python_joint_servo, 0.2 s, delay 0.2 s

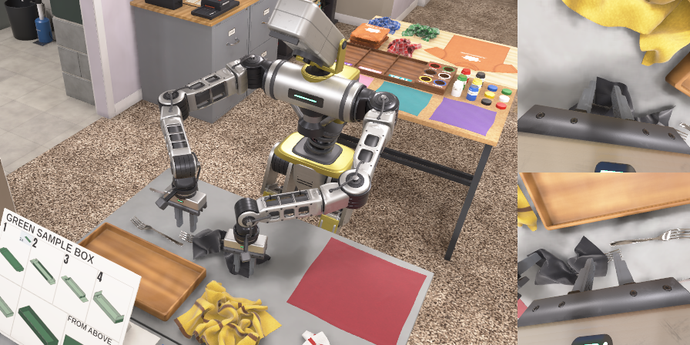R joints 80 27 -86 74 -98 87 -137, 530 -145 914, -1 0 -100, 8 -100 0, 34. L joints 72 11 -85 62 74 -83 68, 524 50 842, -1 0 -100, 30 -95 0, 30. Torso joints 431. Base. Camera 1433 566 1952, -71 -38 -59, -50 86 5
right.servo_j([1.400, 0.475, -1.501, 1.294, -1.712, 1.526, -2.400])
right.gripper.move(0.034)
left.servo_j([1.249, 0.194, -1.482, 1.078, 1.287, -1.447, 1.193])
left.gripper.move(0.030)
torso.move(0.431)
base.move(0.000, 0.000, 0.000)

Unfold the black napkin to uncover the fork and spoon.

right.gripper.move(0.030)
left.servo_j([1.248, 0.192, -1.482, 1.073, 1.287, -1.445, 1.190])
